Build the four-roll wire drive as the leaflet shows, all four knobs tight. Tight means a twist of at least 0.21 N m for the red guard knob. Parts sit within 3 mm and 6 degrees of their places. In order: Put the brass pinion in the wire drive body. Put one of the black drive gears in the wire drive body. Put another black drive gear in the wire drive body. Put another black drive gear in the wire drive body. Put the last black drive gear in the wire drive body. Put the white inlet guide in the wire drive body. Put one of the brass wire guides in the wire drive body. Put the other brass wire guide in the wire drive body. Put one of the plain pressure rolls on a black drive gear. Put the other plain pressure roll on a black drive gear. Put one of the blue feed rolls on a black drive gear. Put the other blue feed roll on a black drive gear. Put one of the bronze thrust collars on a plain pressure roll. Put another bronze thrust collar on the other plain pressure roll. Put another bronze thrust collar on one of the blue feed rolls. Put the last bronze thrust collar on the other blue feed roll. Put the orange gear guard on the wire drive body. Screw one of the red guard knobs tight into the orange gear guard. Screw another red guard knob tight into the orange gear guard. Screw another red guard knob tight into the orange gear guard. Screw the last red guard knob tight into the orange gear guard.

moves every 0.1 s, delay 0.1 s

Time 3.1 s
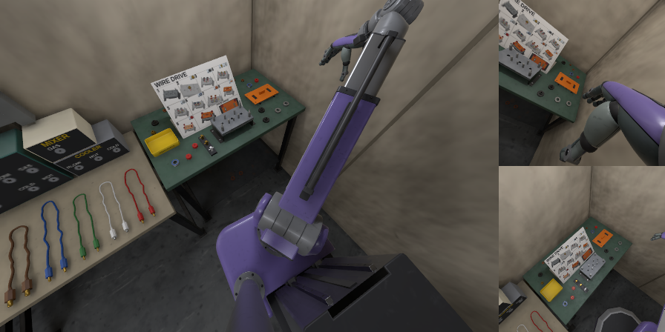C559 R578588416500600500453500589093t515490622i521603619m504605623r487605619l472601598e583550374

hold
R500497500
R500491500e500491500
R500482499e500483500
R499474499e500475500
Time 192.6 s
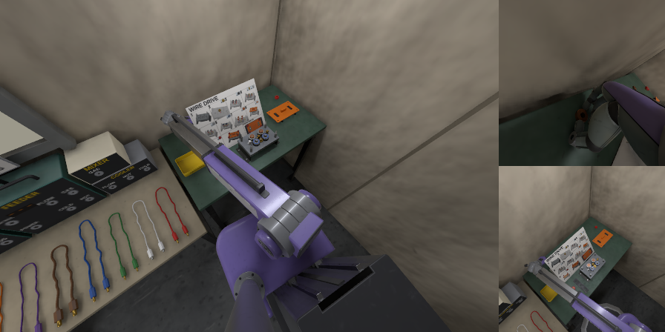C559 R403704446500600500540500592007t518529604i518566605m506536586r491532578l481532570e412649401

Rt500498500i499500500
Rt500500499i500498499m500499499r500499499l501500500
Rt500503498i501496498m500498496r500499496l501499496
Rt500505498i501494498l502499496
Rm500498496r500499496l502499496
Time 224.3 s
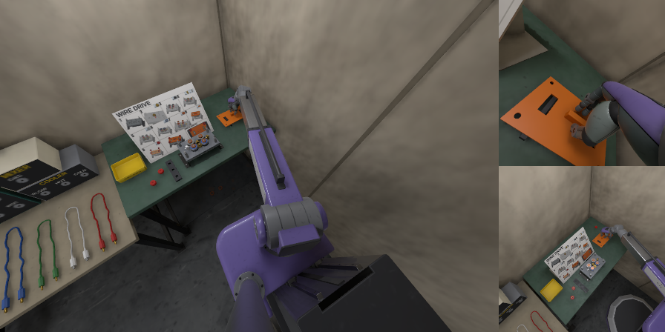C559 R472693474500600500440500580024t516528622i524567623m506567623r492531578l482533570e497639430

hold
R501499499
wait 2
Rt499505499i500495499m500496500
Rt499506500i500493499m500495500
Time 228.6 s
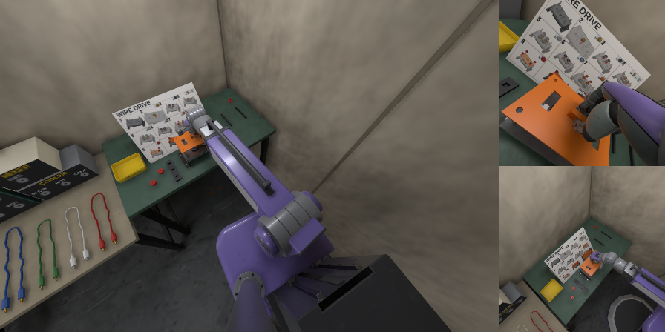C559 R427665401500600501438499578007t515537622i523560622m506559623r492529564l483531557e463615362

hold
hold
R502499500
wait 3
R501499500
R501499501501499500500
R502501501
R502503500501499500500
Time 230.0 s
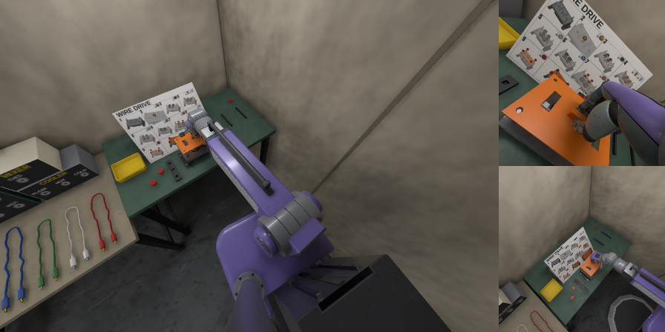C559 R427668402500600502437499577007t515537622i523560622m506559623r492529564l483531557e463617362

R501504499
R502504500
R502505500
R501505500
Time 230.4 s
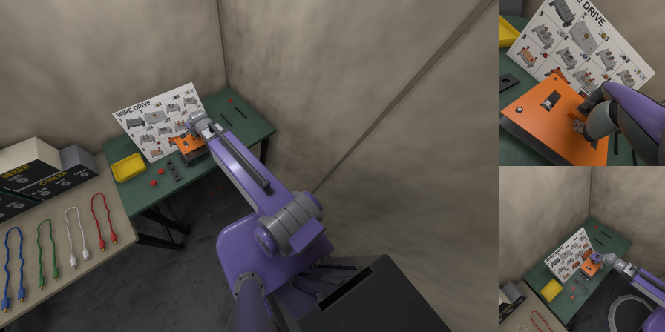C559 R427670402500600502437499577007t515537622i523560622m506559623r492529564l483531557e463619362

R501505500
R501505500
R501499500
hold
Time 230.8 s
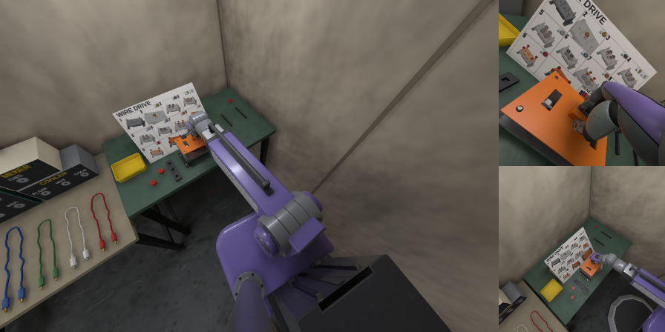C559 R427671402500600502437498577007t515537622i523559622m506559623r492529564l483531557e463619362

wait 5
R501500499
R501501499
R501502499
R501503500
R501499500
hold
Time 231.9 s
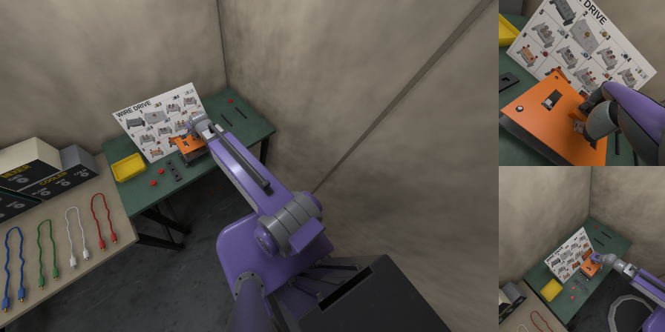C559 R427671402500600502437498577007t515537622i523559622m506559623r492529564l483531557e463619362

hold
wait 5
R500499501499501500500
hold
R500499501
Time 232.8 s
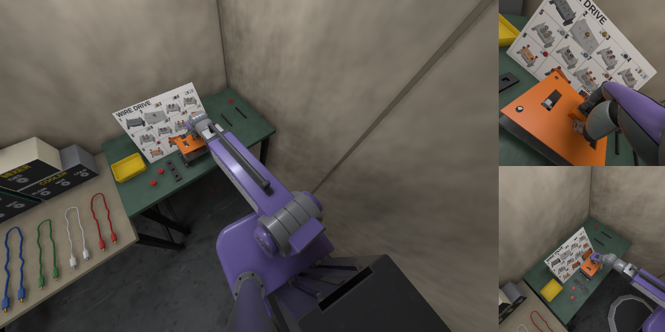C559 R427671402500600501437499578007t515537622i523559622m506559623r492529564l483531557e463619362

hold
R501500500501500499500
R500501499502500498500
R500501499502500498500
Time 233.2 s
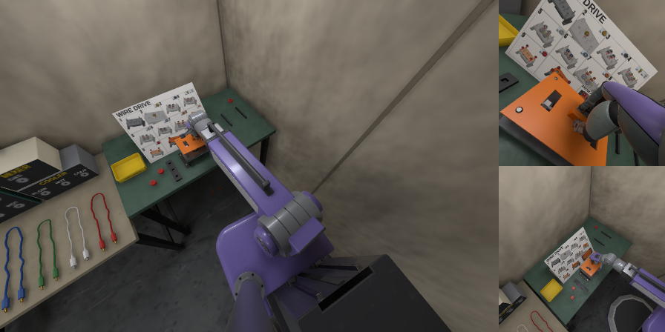C559 R427671402501600502437499578007t515537622i523559622m506559623r492529564l483531557e462619362

R500501499502500498500
R500502499502500497500
R500502499502500497500
R500502499502500497500
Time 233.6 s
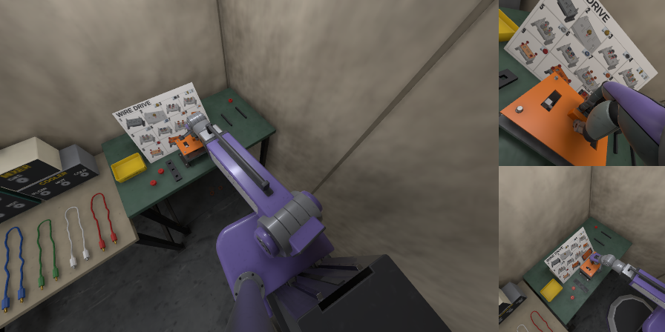C559 R427672402505600505437500578007t515537622i523559622m506559623r492529564l483531557e461620361

R501501500
R501502500501500499500
R501501500501500499500
hold
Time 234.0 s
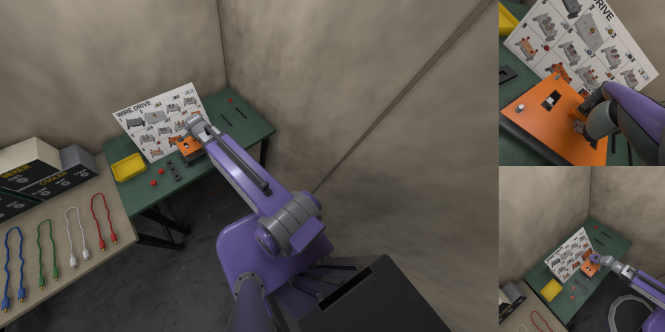C559 R427673402507600506437500578007t515537622i523559622m506559623r492529564l483531557e460621360

hold
Rt501512495i500496499
Rt500506498i500498499m500496498r500500499
Rt500500501i499500500m500501500r500500501l501500500
R501499499t500499500i500501500r499500500l499500500
Ri500501500m500501500r500500499l499500500
Rt500500499i500501500m500501500r500500499l500500501
R501497499t500499500i500502501m500502500l501500500
R498489496499499501500t500494500i500505501m500505500r500500501l501500502
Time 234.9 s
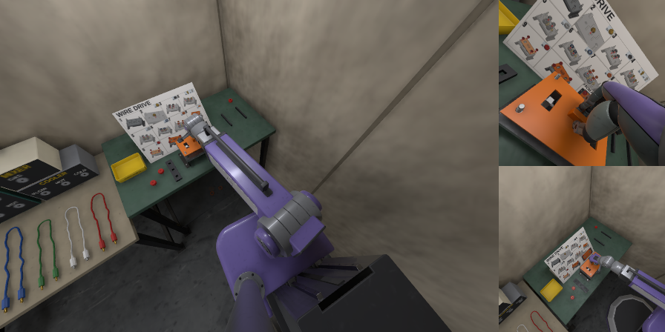C559 R427673402508599506437500578011t514535622i523561623m506561623r492528564l482531557e459621360

R492483491498498502500t500491500i500508500m500508500r500500505l501499505
R479484478498497503500t501489500i500511500m500510500r499502509l500500505
R466491465497496503500t501492500i501509500m500508500l500501509
R457498456497495503500r500501505l500501506
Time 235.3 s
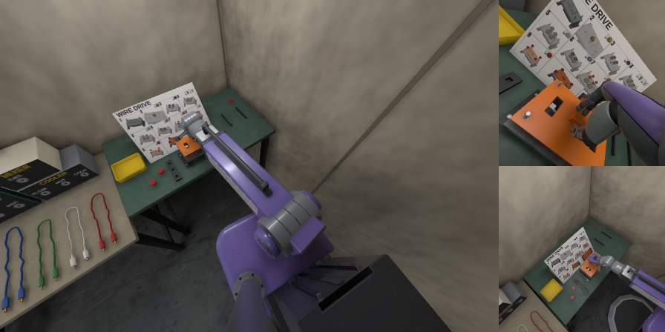C559 R419668394505600504435500576034t515524622i523573624m506572623r491530573l483531563e455617355

R454505453497495503500t500498500i500501499r500501503
R454514453497494503500r500501503l500501502
R456521455497494503500r500501503l500501502
R456526455498494502500l500501502
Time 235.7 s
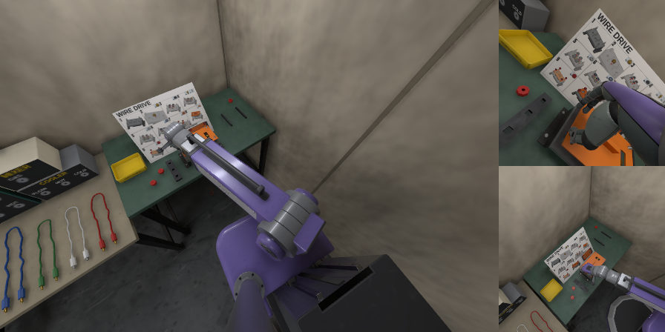C559 R403671378502600501430500571037t515522622i523574623m506573623r491531576l482532567e443620343

R457527455499495501500l500501504
R456527454500495501500l500500503
R457527455499495501500
R461525460499495501500
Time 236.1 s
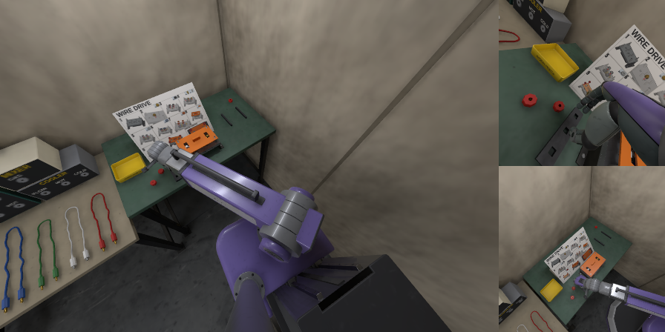C559 R386682360501600501425500566037t515522622i523574623m506574623r492531579l482532570e429629331

R466523465499495501500
R476520475
R485516484500498501500
R495510494
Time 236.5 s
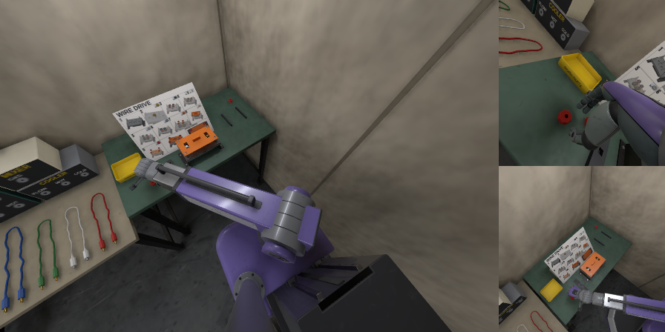C559 R373691348500600500422500562037t515522622i523574623m506574623r492531579l482532570e420636324

hold
hold
R501499500
hold
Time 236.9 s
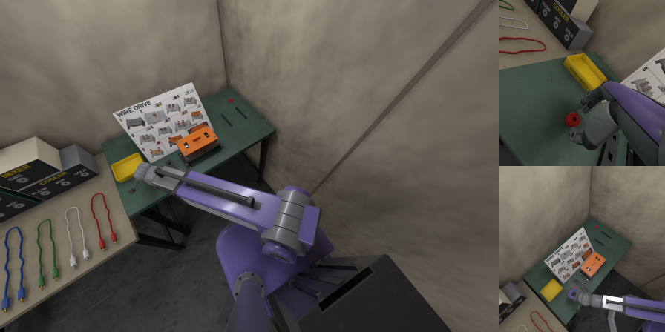C559 R372693347500600500421500562037t515522622i523574623m506574623r492531579l482532570e420637323

R500502500
R500508501
R500512501
R501513501
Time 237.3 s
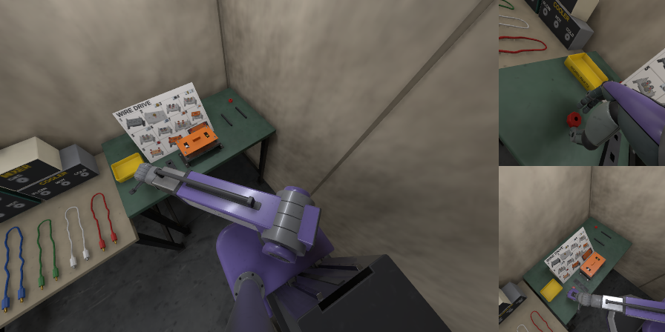C559 R372696347500600500421500562037t515522622i523574623m506574623r492531579l482532570e419640324

R501509500
hold
hold
hold
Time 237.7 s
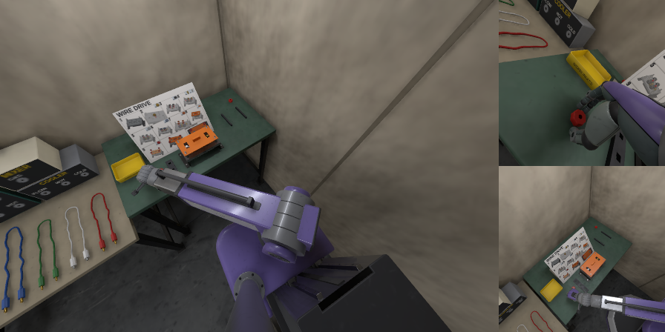C559 R372698347500600500421500562037t515522622i523574623m506573623r492531579l482532570e419642324

Rt500504500i500498500m500496500
Rt500505500i500496500m500495500
Rt500505500m500495500
Rt500505500i500496500m500495500
Rt500504500i500496500m500495500
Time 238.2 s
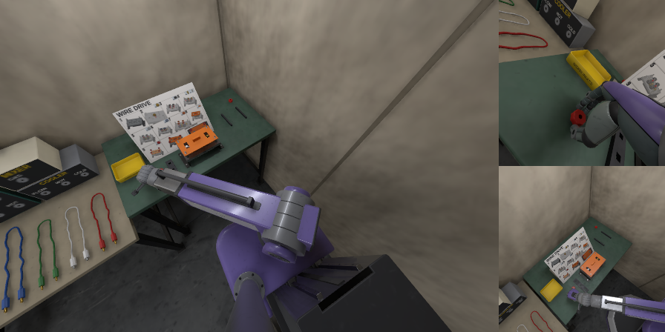C559 R372698347500600500421500562025t515528622i523569623m506567623r492531579l482532570e419642324

Rt500504500i500496500m500497500
Rt500499499i500496500m500500499
Rt500504499i500499500m500497499
Rt501512496i500496499m500493497r500499496l500500498
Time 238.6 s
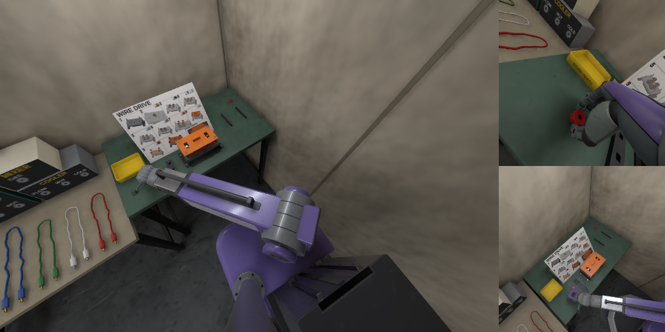C559 R372698347500600500421500562025t515527622i524567623m506567623r492531579l482532570e419642324

Rt501515496i499495499m500492498l501499496
Rr500499496l502499496
R501498500499500500500i499494499r500499496l502500496
R501491501t501513496m500492497r500499496l501499496
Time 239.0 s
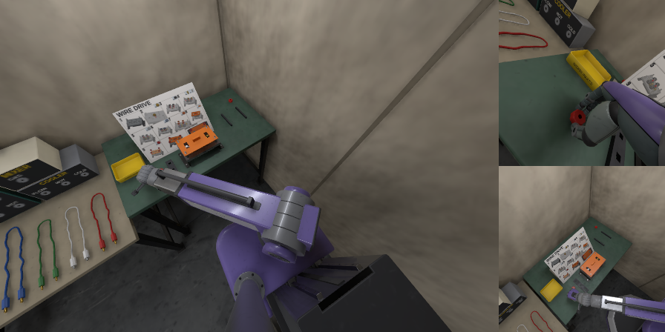C559 R372698347500600500421500562022t516529622i523567623m506566623r492530574l483531565e419642324

R504482503499498500500r500499496l501499496
R514473510500489500500t501514495i499493498r500499496l501499496
R527468519500478500500r500499496l501500497
R539467528500469500500t501515495i499493498m500492497r500499496l500500498
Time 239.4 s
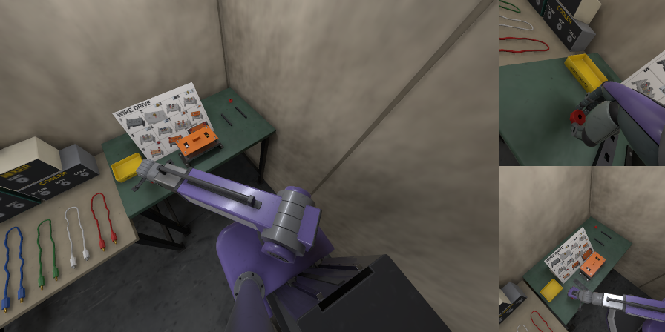C559 R379688352501600500411501546022t516529622i524567623m506565623r492529569l484530560e425634330

R545467533500463500500t501517494i499492498m499491496r500499496l500500498
R548467535500460501500r500499496
R548468535499460501500r500500496l500501499
R548468535499460500500m500491497l500501499
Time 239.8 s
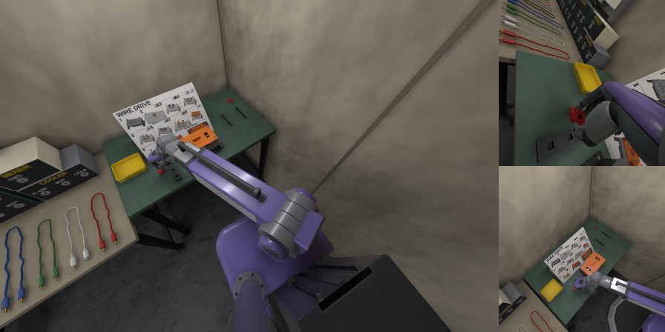C559 R396675365500600500400500496021t516530622i524567622m505565622r492528566l483531557e442624351

R547469535499460500500
R544473532499463500500
R540479529499467500500i499491498r500501498
R531490522499475499500
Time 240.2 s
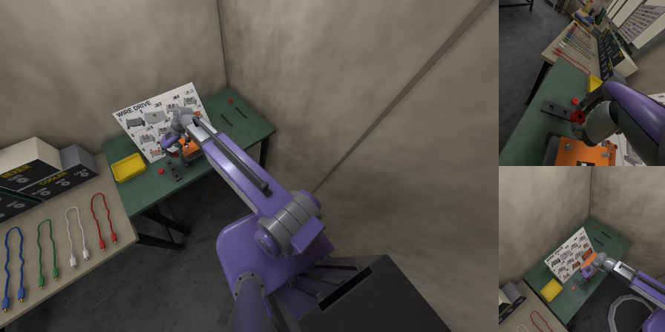C559 R411667376499600500411499454021t516530622i524567622m506565623r492528565l483531556e450616372

R522500515499483499500
R511504508500491499500
R505502503500496499500
hold
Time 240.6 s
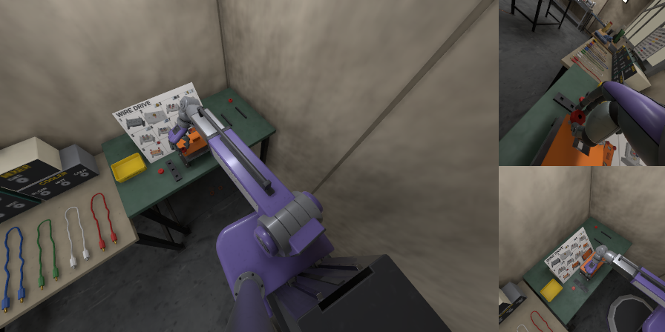C559 R416667380500600500420499441021t516530622i524567622m506565623r492529564l483531556e452616379

hold
hold
R501500500
R501501500
R501503500
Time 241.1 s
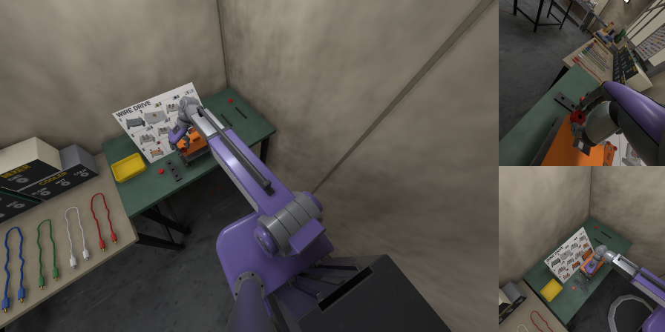C559 R416667380500600499420500441021t516530622i524567622m506565623r492529564l483531556e451616379

R501504500
R501505500501500500500
R501505500
R501505500
